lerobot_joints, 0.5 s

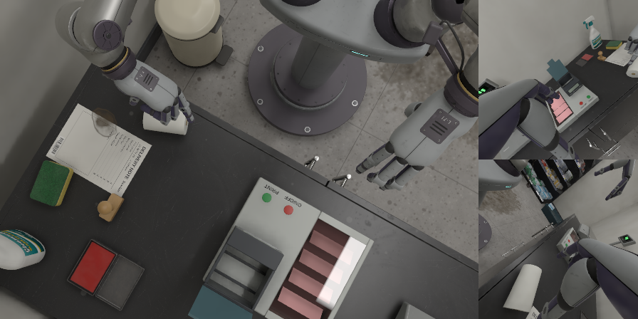R joints 7 23 76 22 70 -112, 522 -299 1017, 33 1 -94, -1 100 1, 72, tips 17 -12 136, 28 115 137, 5 37 99, -11 30 88. L joints -40 7 91 -33 62 30, 448 118 1202, 0 0 -100, -97 24 0, 106, tips 17 12 136, 28 -115 137, 5 -116 138, -18 -116 134. Camera 631 -78 1888, -9 -3 -100, -38 92 0
{"right_j1.pos": 6.6, "right_j2.pos": 22.6, "right_j3.pos": 75.6, "right_j4.pos": 21.5, "right_j5.pos": 69.6, "right_j6.pos": -111.6, "right_grip.pos": 68, "right_thumb_x.pos": 16.6, "right_thumb_y.pos": -12.4, "right_thumb_z.pos": 135.6, "right_index_x.pos": 28.4, "right_index_y.pos": 114.7, "right_index_z.pos": 137.3, "right_middle_x.pos": 5.5, "right_middle_y.pos": 36.6, "right_middle_z.pos": 98.9, "right_ring_x.pos": -10.9, "right_ring_y.pos": 30.4, "right_ring_z.pos": 88.0, "left_j1.pos": -39.9, "left_j2.pos": 7.1, "left_j3.pos": 90.7, "left_j4.pos": -32.9, "left_j5.pos": 62.2, "left_j6.pos": 30.1, "left_grip.pos": 100, "left_thumb_x.pos": 16.5, "left_thumb_y.pos": 12.1, "left_thumb_z.pos": 135.8, "left_index_x.pos": 28.4, "left_index_y.pos": -114.9, "left_index_z.pos": 137.3, "left_middle_x.pos": 5.5, "left_middle_y.pos": -115.6, "left_middle_z.pos": 137.8, "left_ring_x.pos": -17.6, "left_ring_y.pos": -116.0, "left_ring_z.pos": 133.8}

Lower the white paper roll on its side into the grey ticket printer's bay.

{"right_j1.pos": 11.8, "right_j2.pos": 25.5, "right_j3.pos": 75.8, "right_j4.pos": 29.2, "right_j5.pos": 70.3, "right_j6.pos": -129.9, "right_grip.pos": 68, "right_thumb_x.pos": 16.4, "right_thumb_y.pos": -12.0, "right_thumb_z.pos": 135.8, "right_index_x.pos": 28.4, "right_index_y.pos": 114.7, "right_index_z.pos": 137.3, "right_middle_x.pos": 5.5, "right_middle_y.pos": 36.6, "right_middle_z.pos": 98.8, "right_ring_x.pos": -11.0, "right_ring_y.pos": 30.4, "right_ring_z.pos": 87.8, "left_j1.pos": -39.9, "left_j2.pos": 7.1, "left_j3.pos": 90.7, "left_j4.pos": -32.9, "left_j5.pos": 62.2, "left_j6.pos": 30.1, "left_grip.pos": 100, "left_thumb_x.pos": 16.5, "left_thumb_y.pos": 12.1, "left_thumb_z.pos": 135.8, "left_index_x.pos": 28.4, "left_index_y.pos": -114.9, "left_index_z.pos": 137.3, "left_middle_x.pos": 5.5, "left_middle_y.pos": -115.6, "left_middle_z.pos": 137.8, "left_ring_x.pos": -17.6, "left_ring_y.pos": -116.0, "left_ring_z.pos": 133.8}
